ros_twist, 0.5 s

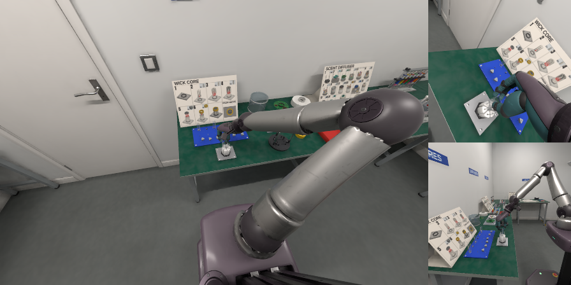R 495 19 912, -1 -1 -100, 85 53 -1, 9, tips 15 31 125, 25 55 126, 6 56 126, -10 41 61, -22 40 55. Base. Head -9 52. Camera 16 142 1516, 61 -9 -78, -15 -99 0

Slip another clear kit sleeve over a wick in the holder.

twist: {linear: {x: -0.002, y: -0.001, z: -0.006}, angular: {x: 0.00, y: 0.00, z: 0.00}}
gripper: {position: 0.000}
thumb: {thumb_x: 0.000, thumb_y: 0.000, thumb_z: 0.000}
index: {index_x: 0.000, index_y: 0.000, index_z: 0.000}
middle: {middle_x: 0.000, middle_y: 0.000, middle_z: 0.000}
ring: {ring_x: 0.000, ring_y: 0.000, ring_z: 0.000}
little: {little_x: 0.000, little_y: 0.000, little_z: 0.000}
cmd_vel: {linear: {x: 0.000, y: 0.000}, angular: {z: 0.000}}
head: {pan: 0.00, tilt: 0.00}
